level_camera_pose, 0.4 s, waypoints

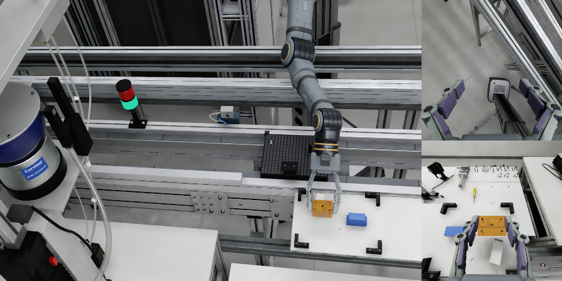R 130 1191 772, -15 65 -75, -98 0 20, 53. L 810 923 1575, 14 94 -33, -73 -13 -68, 106. Camera 1261, -11 75 66, 99 15 0
R533798443485565425402500520053 L703731644514594467427487432106

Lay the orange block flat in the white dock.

R526809439484564425402500521045
